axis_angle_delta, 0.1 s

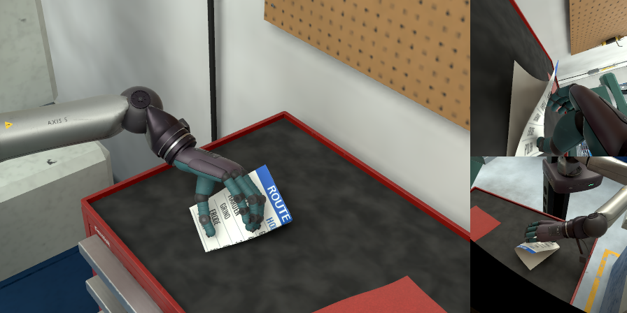R 419 -286 23, -55 -26 -79, 0 -95 31, 56, tips 10 12 124, 21 84 125, 4 82 125, -12 83 122, -28 84 110. Camera -317 -375 720, 79 9 -60, 12 -99 1

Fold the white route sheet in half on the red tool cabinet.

position: -0.2 0.2 -0.3; rotation: -0.54 -0.70 0.47 7.4; gripper: 5.4; thumb: 0.5 0.3 0.0; index: 0.0 -0.3 0.0; middle: 0.0 -0.1 0.0; ring: 0.0 -0.5 0.0; little: 0.0 -0.5 0.0
